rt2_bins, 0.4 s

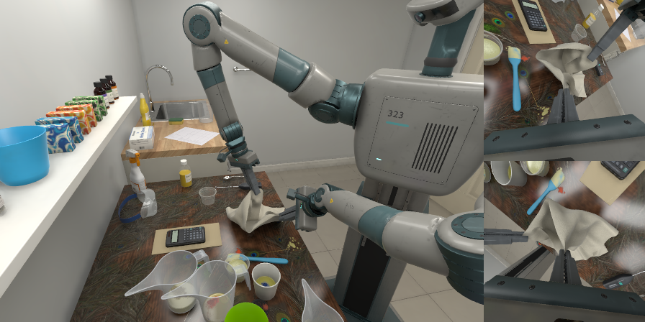R 162 -447 952, -12 35 -93, -30 -90 -30, 3. L 207 -305 921, -29 -62 -73, -73 -35 59, 3. Camera 862 -37 1508, -73 -50 -46, -56 83 0

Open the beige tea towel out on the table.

0 99 105 160 127 99 178 245 137 122 165 127 87 92 245
